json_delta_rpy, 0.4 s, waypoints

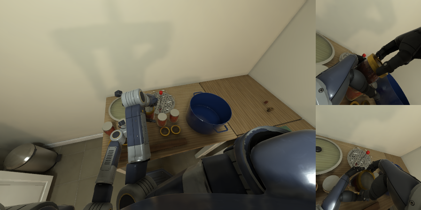R 472 -44 246, 0 0 -100, 81 -58 0, 63, tips 15 8 124, 24 86 126, 6 87 126, -10 43 56, -22 42 51. L 471 -64 187, 0 -100 -7, -100 0 0, 96, tips 15 12 123, 21 -105 124, 4 -107 125, -13 -107 122, -28 -105 102. Base. Camera 106 -16 743, 60 -14 -79, -23 -97 0

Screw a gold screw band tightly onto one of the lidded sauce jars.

{"right": {"position": {"x": -1.5, "y": -0.6, "z": 1.9}, "rotation": {"roll": 0.2, "pitch": -0.3, "yaw": 36.0}, "grip": 0.50, "thumb": {"thumb_x": 2.0, "thumb_y": 35.8, "thumb_z": -7.0}, "index": {"index_x": -1.6, "index_y": -16.9, "index_z": -1.7}, "middle": {"middle_x": 0.1, "middle_y": -17.8, "middle_z": -3.7}, "ring": {"ring_x": -0.3, "ring_y": -0.5, "ring_z": -0.2}, "little": {"little_x": 0.4, "little_y": 0.0, "little_z": -0.1}}, "left": {"position": {"x": -0.3, "y": -0.3, "z": 0.3}, "thumb": {"thumb_x": -0.2, "thumb_y": 0.3, "thumb_z": -0.8}, "index": {"index_x": -0.1, "index_y": -0.1, "index_z": 0.0}, "middle": {"middle_x": 0.1, "middle_y": 0.1, "middle_z": 0.1}, "ring": {"ring_x": 0.1, "ring_y": 0.8, "ring_z": 0.1}, "little": {"little_x": -0.1, "little_y": 0.1, "little_z": 0.2}}, "base": {"forward": 0.1, "left": -0.1, "turn_left": 0.0}}
